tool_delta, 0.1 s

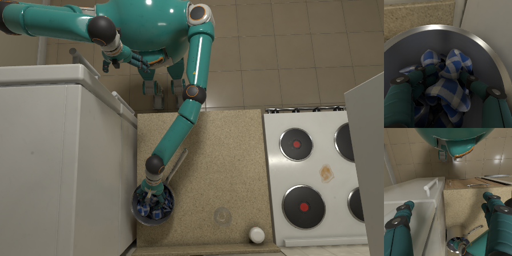R -240 817 374, 0 100 0, 100 0 4, 126, tips 0 -75 146, 12 74 147, -12 74 147. L -186 1082 -111, -19 74 -64, -97 -2 26, 44, tips 0 31 145, 12 -30 146, -12 -30 146. Camera 1152, -1 98 19, 100 1 0

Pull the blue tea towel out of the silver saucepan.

R500499500 L500502502501501501501t500500500i500500500m500500500
